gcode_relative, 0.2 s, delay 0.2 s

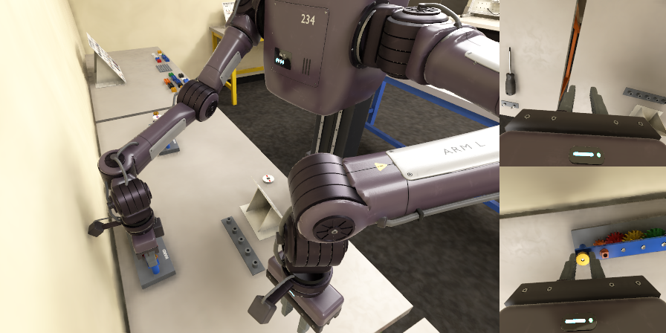R 565 -20 86, 0 -1 -100, -20 -98 1, 24. L 430 344 211, 0 0 -100, 0 -100 0, 28. Base. Camera 630 475 699, -49 -63 -60, -79 61 0

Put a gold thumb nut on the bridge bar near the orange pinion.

T1 G91 G1 X-0.3 Y-0.2 Z0.1 A-0.3 B0.0 C-17.1 S18.8
